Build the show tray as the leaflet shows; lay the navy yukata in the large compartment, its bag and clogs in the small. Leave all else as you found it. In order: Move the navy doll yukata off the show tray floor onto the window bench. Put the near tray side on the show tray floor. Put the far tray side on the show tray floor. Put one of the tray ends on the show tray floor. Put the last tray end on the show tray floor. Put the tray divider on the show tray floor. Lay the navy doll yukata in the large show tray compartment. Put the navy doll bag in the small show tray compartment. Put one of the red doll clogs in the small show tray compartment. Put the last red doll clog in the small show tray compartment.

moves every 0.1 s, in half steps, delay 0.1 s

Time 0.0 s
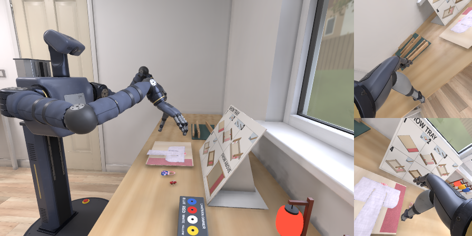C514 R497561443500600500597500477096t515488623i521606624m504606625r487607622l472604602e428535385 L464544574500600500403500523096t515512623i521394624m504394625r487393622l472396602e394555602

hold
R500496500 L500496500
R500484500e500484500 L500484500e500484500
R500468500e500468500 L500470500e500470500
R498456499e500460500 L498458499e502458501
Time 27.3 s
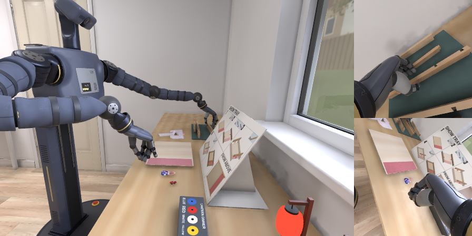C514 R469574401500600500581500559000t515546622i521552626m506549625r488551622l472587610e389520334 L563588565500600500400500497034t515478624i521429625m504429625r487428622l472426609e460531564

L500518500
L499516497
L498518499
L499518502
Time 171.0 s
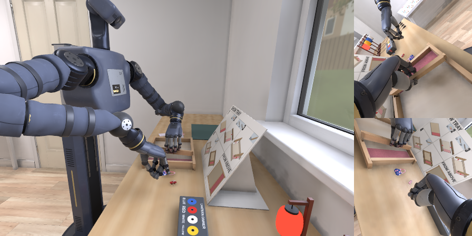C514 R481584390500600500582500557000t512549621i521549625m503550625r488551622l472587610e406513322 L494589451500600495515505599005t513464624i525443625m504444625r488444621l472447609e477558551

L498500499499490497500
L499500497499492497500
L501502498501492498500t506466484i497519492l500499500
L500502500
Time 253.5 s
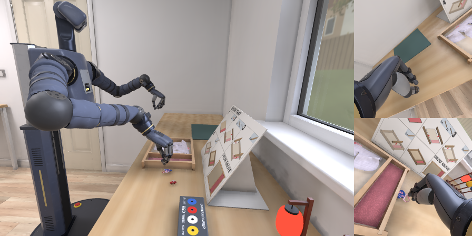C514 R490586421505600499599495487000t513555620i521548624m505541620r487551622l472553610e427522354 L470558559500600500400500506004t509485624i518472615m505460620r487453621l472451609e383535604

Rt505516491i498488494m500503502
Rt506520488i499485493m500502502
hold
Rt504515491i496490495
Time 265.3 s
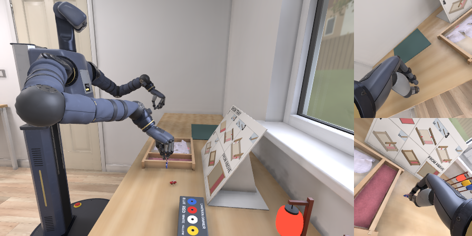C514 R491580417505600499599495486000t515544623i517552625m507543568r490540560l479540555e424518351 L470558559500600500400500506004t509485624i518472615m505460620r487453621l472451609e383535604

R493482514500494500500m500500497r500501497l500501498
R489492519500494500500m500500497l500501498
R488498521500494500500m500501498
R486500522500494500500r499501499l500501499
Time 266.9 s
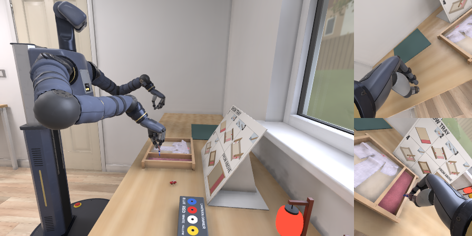C514 R481576435505600500600495504000t515544623i517552625m507545563r490543556l478542551e430522356 L470558559500600500400500506004t509485624i518472615m505460620r487453621l472451609e383535604

R487500525500494500500
R487502523500494500500
R489508519500494500500
R493518514
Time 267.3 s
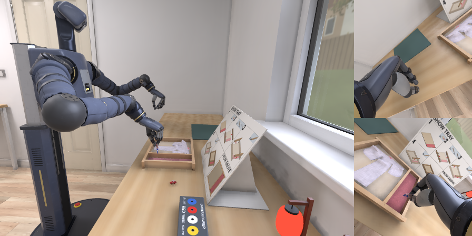C514 R478577440506600500599495510000t515544623i517552625m507545563r490543556l478542551e433524358 L470558559500600500400500506004t509485624i518472615m505460620r487453621l472451609e383535604

R497528508500498500500
R499532502
R501530498
R504528499
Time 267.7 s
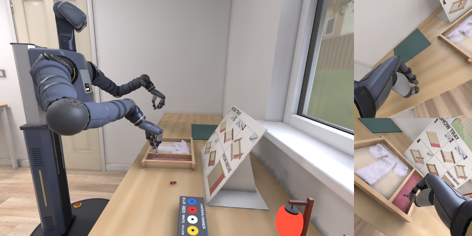C514 R477582442505600500599495512000t515544623i517552624m507545563r490543556l478542551e433527360 L470558559500600500400500506004t509485624i518472615m505460620r487453621l472451609e383535604

R511528500e502504505
R517526500
R522522497
R522520497
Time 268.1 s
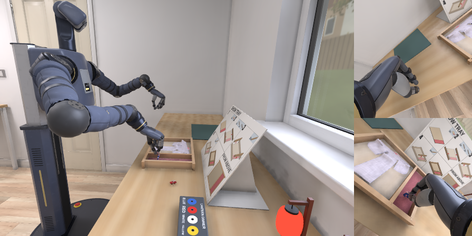C514 R479588442505600500599495512000t515544623i517552624m507545563r490543556l478542551e433529361 L470558559500600500400500506004t509485624i518472615m505460620r487453621l472451609e383535604

R522518497
R520516499
R515512499
R511506500
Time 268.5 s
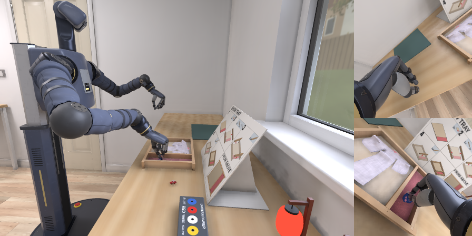C514 R484592442505600500599495512000t515544623i517552624m507545563r490543556l478542551e434530362 L470558559500600500400500506004t509485624i518472615m505460620r487453621l472451609e383535604

R507504498
hold
hold
hold
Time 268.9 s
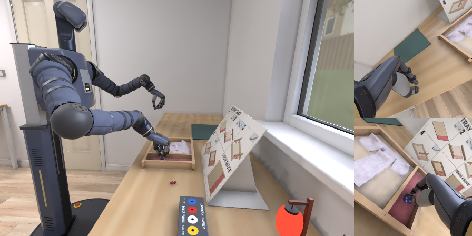C514 R486593442505600500599495512000t515544623i517552624m507545563r490543556l478542551e434530362 L470558559500600500400500506004t509485624i518472615m505460620r487453621l472451609e383535604

R506500500
R511502500
R513504500
R515504501
R515502501
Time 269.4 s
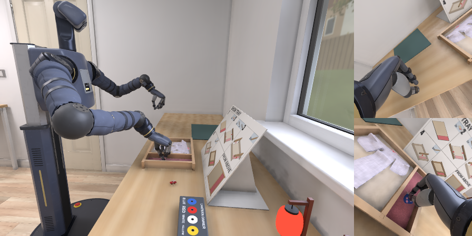C514 R487594442505600500599495512000t515544623i517552624m507545563r490543556l478542551e434531363 L470558559500600500400500506004t509485624i518472615m505460620r487453621l472451609e383535604

R511502498
hold
R503500499
hold
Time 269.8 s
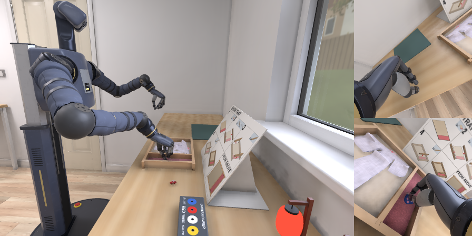C514 R490595442505600500599495512000t515544623i517552624m507545563r490543556l478542551e435531364 L470558559500600500400500506004t509485624i518472615m505460620r487453621l472451609e383535604

hold
Rt501505498i501495498
Rt500500499i500500499m500500502r500499502l500499501
Rt500489501i499509501m500499507r500499503l501499502
Rt500483501i498516501m500499506r500498508l501498507
Rt500484501m499499508r500499505l500498505
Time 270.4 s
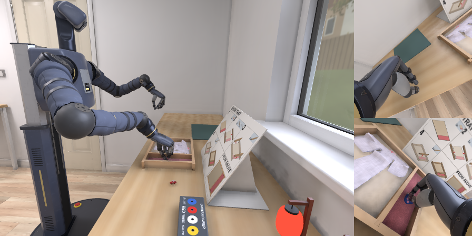C514 R490595442505600500599495512000t515541623i517554624m507544566r490542557l478541552e435531364 L470558559500600500400500506004t509485624i518472615m505460620r487453621l472451609e383535604

Ri499509500l500499503
Rr500500502l500500502
hold
Rm500500501r500500502
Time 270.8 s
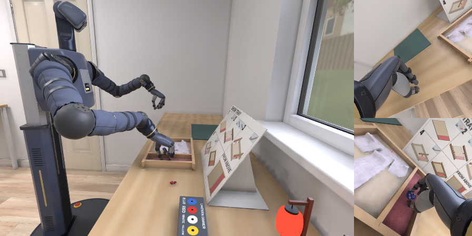C514 R490595442505600500599495512014t515526624i515567625m506543573r490541563l478539557e435531364 L470558559500600500400500506004t509485624i518472615m505460620r487453621l472451609e383535604

Rr500500502l500500501
hold
R500494500r500499501
R500486500
R500478500
R498474499
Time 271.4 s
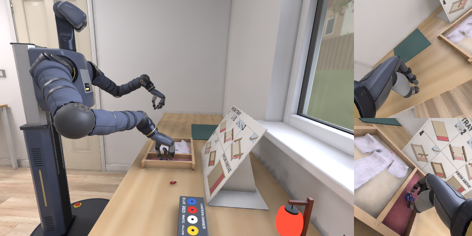C514 R490593442506600500599494512016t515525624i515568625m506543574r490540566l478539559e435530363 L470558559500600500400500506004t509485624i518472615m505460620r487453621l472451609e383535604

R498472499
R500470500
R500468500
R500472500e506482496
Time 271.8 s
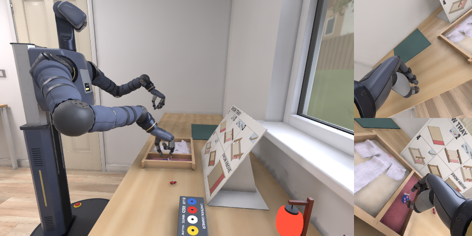C514 R490587441506600500599494512016t515525624i515568625m506543574r490540566l478539559e435528362 L470558559500600500400500506004t509485624i518472615m505460620r487453621l472451609e383535604

R500478500
R500484500
R500492500
hold
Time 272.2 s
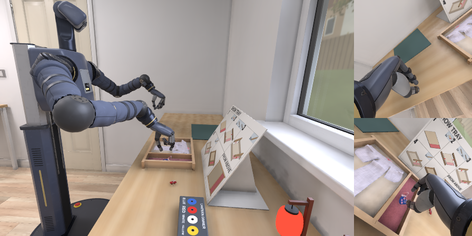C514 R490582441505600500599495512016t515525624i515568625m506543574r490540566l478539559e436525362 L470558559500600500400500506004t509485624i518472615m505460620r487453621l472451609e383535604

hold
R503500492t500496500i500504500
R505500485500498500500
R508502473500496500500
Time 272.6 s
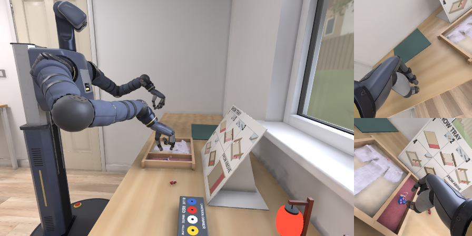C514 R490582440505600500599495512018t515523624i515570625m506544575r490540566l478539559e436525362 L470558559500600500400500506004t509485624i518472615m505460620r487453621l472451609e383535604

R509502463500494500500
R510504455500492500500
R512504449500492500500
R512502445502492501500
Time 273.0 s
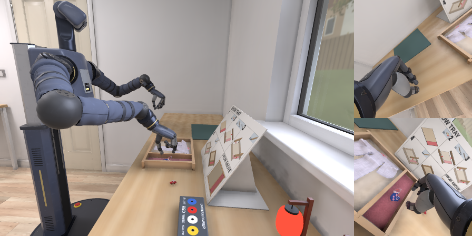C514 R492582432505600500598495517021t515521624i515572625m506543575r490540566l478539559e431522356 L470558559500600500400500506004t509485624i518472615m505460620r487453621l472451609e383535604

R512500443502492501500
R512500445500492500500
R513502447500492500500
R515502446499492502500
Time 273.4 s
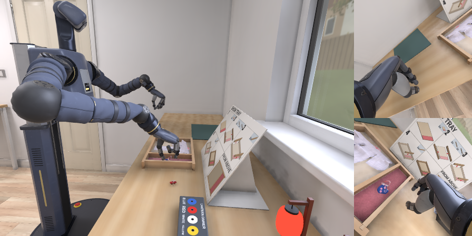C514 R495583420505600501597495523021t515521624i515572625m506543575r490540566l478539559e424516350 L470558559500600500400500506004t509485624i518472615m505460620r487453621l472451609e383535604

R514502443499492502500
R513502445500492500500
R512506449500492500500
R511520457500494500500
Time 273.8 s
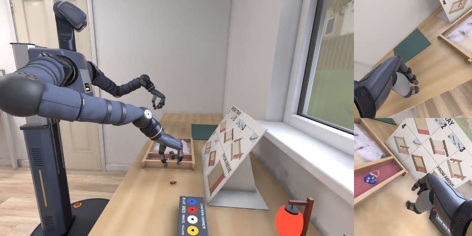C514 R498583408504600501596496529021t515521624i515572625m506543575r490540566l478539559e418512346 L470558559500600500400500506004t509485624i518472615m505460620r487453621l472451609e383535604

R508536467500496500500
R502546482
R500544494500498500500
R501532498
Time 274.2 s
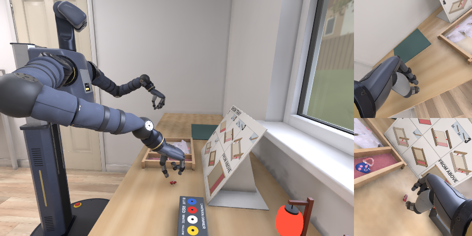C514 R499591402504600501595496532021t515521624i515572625m506543575r490540566l478539559e417512346 L470558559500600500400500506004t509485624i518472615m505460620r487453621l472451609e383535604

R500520500
hold
R500502500
hold
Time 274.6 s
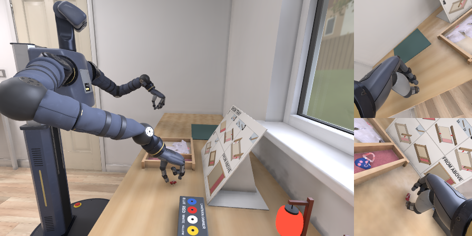C514 R500595402504600501595496532021t515521624i515572625m506543575r490540566l478539559e418514347 L470558559500600500400500506004t509485624i518472615m505460620r487453621l472451609e383535604

hold
R500502500t500502500i500498500
R497504501t500506499i500495499m500500499l501500500
R495508502t500502500i500498500m500500499
R497508503t501506499i501494499r500500499
R499508502t500498501i500501501m500500501r501500500
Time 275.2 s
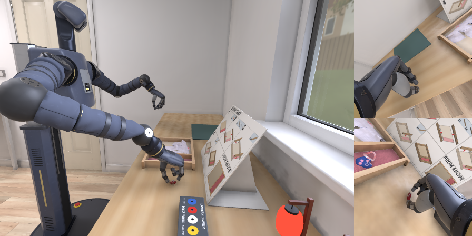C514 R499596402504600501595496532016t515525624i515570625m506543574r490540566l479539559e418515347 L470558559500600500400500506004t509485624i518472615m505460620r487453621l472451609e383535604

R500506500t500505499i500495499m500500499r500500499
R500506500t499497501i499503501m500500501r500500501
R500504500
R500504500t500496501
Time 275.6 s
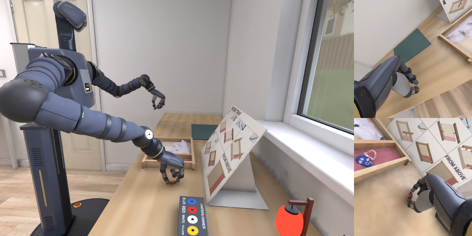C514 R499598402504600501595496532014t515526624i515568625m506543574r490540566l479539559e419515347 L470558559500600500400500506004t509485624i518472615m505460620r487453621l472451609e383535604

R498506499
R500500500
Rt500497501
R500500500
Rt500498500
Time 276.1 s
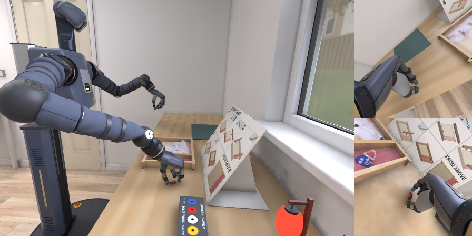C514 R499598402504600501595496532018t515524625i515571626m506543574r490540566l479539559e419515347 L470558559500600500400500506004t509485624i518472615m505460620r487453621l472451609e383535604

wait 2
R501502498498500506500
R501502498496500511500
hold
R500502500
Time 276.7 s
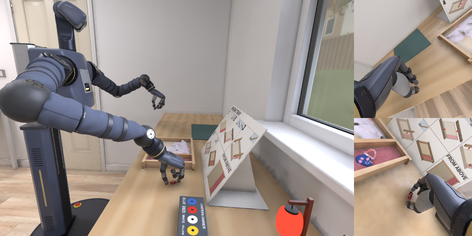C514 R499598402500600500595500532019t515523624i515571626m506543574r490540566l479539559e420515348 L470558559500600500400500506004t509485624i518472615m505460620r487453621l472451609e383535604

R500502500499500502500t500501500
hold
Ri500499499
hold
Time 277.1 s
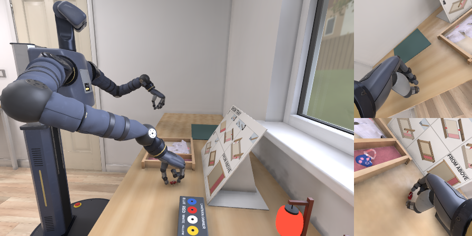C514 R499598402498600499595502532019t515523624i515571625m506543574r490540566l479539559e420516348 L470558559500600500400500506004t509485624i518472615m505460620r487453621l472451609e383535604

Rt500504500i500495500
Rt500505500i500497500
Rt500505500i500496500
Rt500504500i500495500
Rt500504500
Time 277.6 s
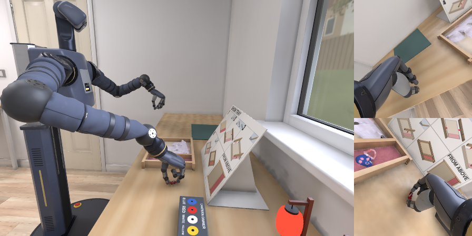C514 R499598402498600499595502532013t515528624i515568625m506543574r490540566l479539559e420516348 L470558559500600500400500506004t509485624i518472615m505460620r487453621l472451609e383535604

Rt499504500i500495500
Rt499500500i500498500
Rt500503499i501494499m500500499r500500499
Rt501505498i501492498m500500497r500500497l500500497
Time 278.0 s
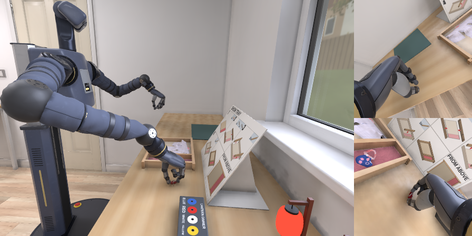C514 R499598402499600499595502532010t515530625i515567626m506543574r490540566l479539559e420516348 L470558559500600500400500506004t509485624i518472615m505460620r487453621l472451609e383535604

Rt501507498i501491498
Rm500500497r500500497
Rm500500497r500500497l500500498
Rt501505499m500500497r500500497l500501498
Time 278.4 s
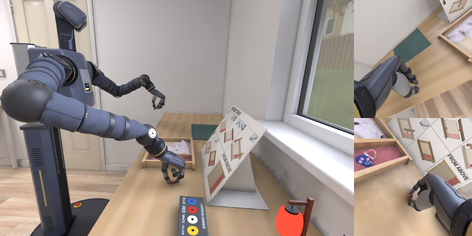C514 R499598402498600499595502532008t515531624i515565626m506543571r490540563l479540556e420516348 L470558559500600500400500506004t509485624i518472615m505460620r487453621l472451609e383535604

Ri501494498m500500497
hold
Rm500501498r500501499l500500499
R500500500
R500496500
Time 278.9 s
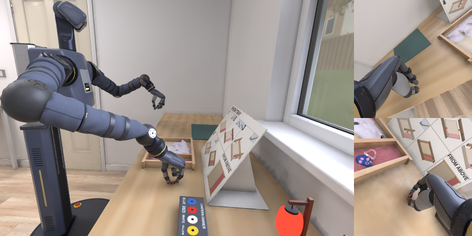C514 R499598402498600499595502532008t515531624i515564625m506544567r490540560l479540554e420516348 L470558559500600500400500506004t509485624i518472615m505460620r487453621l472451609e383535604

R500490500t501506499r500501499
R501486498t500504499
R500482500i500498500
R500482500
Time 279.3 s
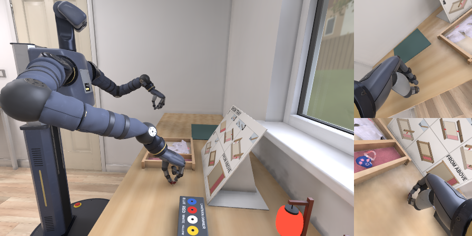C514 R499596402498600499595502532001t516536623i516559624m506544566r490541559l479540554e420515348 L470558559500600500400500506004t509485624i518472615m505460620r487453621l472451609e383535604

Ri500499500
R500504500t499500501i500500501m500499508r500499507l500499506
hold
Ri500499501
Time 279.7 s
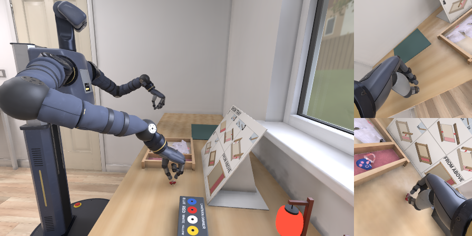C514 R499594402498600499595502532000t516536623i516559624m506544568r490541561l479540555e419514347 L470558559500600500400500506004t509485624i518472615m505460620r487453621l472451609e383535604

Rt500502501i500497501
Rt500503500i500496500
Rt500504500i500495500
Rt500504500i501492499
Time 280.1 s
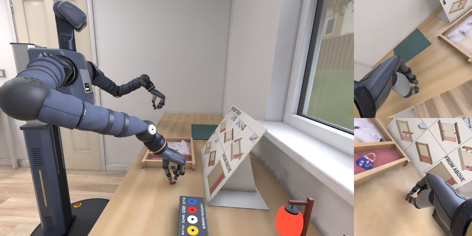C514 R499594402498600499595502532000t515538624i516557626m506543574r490540566l478539560e420514347 L470558559500600500400500506004t509485624i518472615m505460620r487453621l472451609e383535604

Rt500499501i500500501
Rt499485503i498519503
Rt500473503i497539501
Rt501461500i500540499
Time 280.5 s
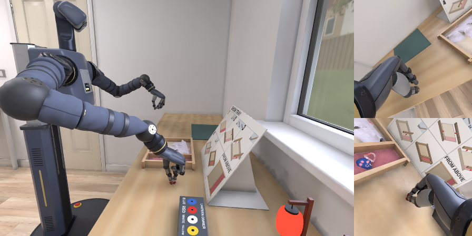C514 R499594402498600499595502532000t515536625i516558627m506543574r490540566l478539560e420514347 L470558559500600500400500506004t509485624i518472615m505460620r487453621l472451609e383535604

Rt501464497i500533495
Rt500474496i501519496
hold
Ri501503499
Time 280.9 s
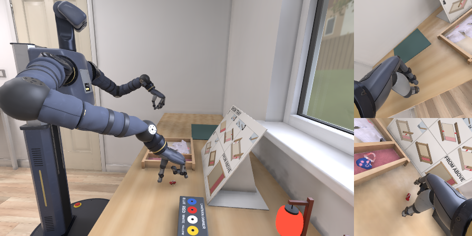C514 R499594402498600499595502532064t515494625i515603625m506543574r490540566l478539560e420514347 L470558559500600500400500506004t509485624i518472615m505460620r487453621l472451609e383535604

hold
Rt500511501i500490501
R499500502501500498500t500516500i499483498
R499500502501500496500t500516496i500485496
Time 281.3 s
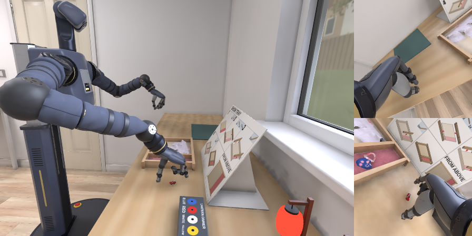C514 R499594402498600499595502532061t515495624i515598625m506543574r490540566l478539560e420514347 L470558559500600500400500506004t509485624i518472615m505460620r487453621l472451609e383535604

Rt500512490i500486486
Rt501512484i501488485
Rt501510487i501489489
Rt500505496i500500499
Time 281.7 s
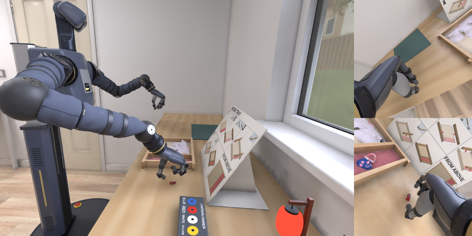C514 R499594402500600500595500532032t516514611i516578610m506543574r490540566l478539560e419514347 L470558559500600500400500506004t509485624i518472615m505460620r487453621l472451609e383535604

Rt499507498i501494497m500500498r500500498l501500499
Rt500502499i501497499m499500500r500499500l501500500
Rt500501498i500499499m500500501
Rt501501499i500500501m500500501r500500501
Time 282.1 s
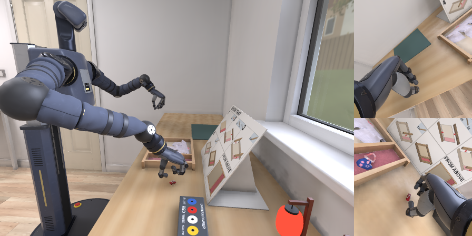C514 R499595402500600500595500532024t516519607i517573608m506543574r490540566l479539559e419514347 L470558559500600500400500506004t509485624i518472615m505460620r487453621l472451609e383535604

R500502500t501505498i501494498m500500499r500501499l500500499
R501508498t500500499i500498499m500500499r500501500l499500500
R499514497t500501500i500501500m500501500
R498516499t500499501m500500501r500500501l500500501
R500514500
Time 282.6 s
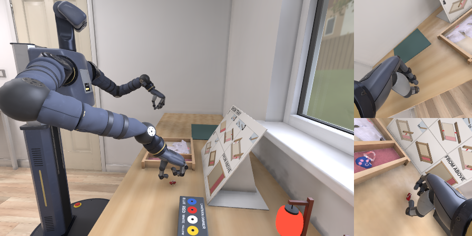C514 R499596402500600499595500532021t517521606i517571607m506544574r490541566l478539559e419515347 L470558559500600500400500506004t509485624i518472615m505460620r487453621l472451609e383535604

R501514498
R501516498
R501516498
R501512498
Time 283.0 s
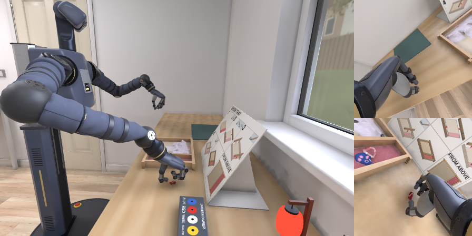C514 R499600402500600500595500532022t517521607i517572607m506543575r490540566l479539560e420516348 L470558559500600500400500506004t509485624i518472615m505460620r487453621l472451609e383535604

hold
hold
hold
R498502499
R498504499
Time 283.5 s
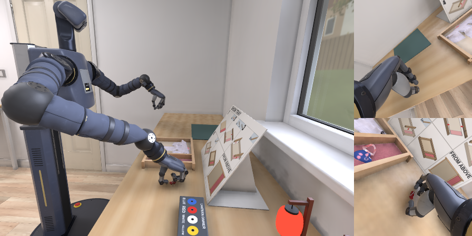C514 R499601401500600500595500532022t517521607i517572607m506543575r490540566l479539560e420517348 L470558559500600500400500506004t509485624i518472615m505460620r487453621l472451609e383535604

R498506499
R497508501
R497506501
R500504500
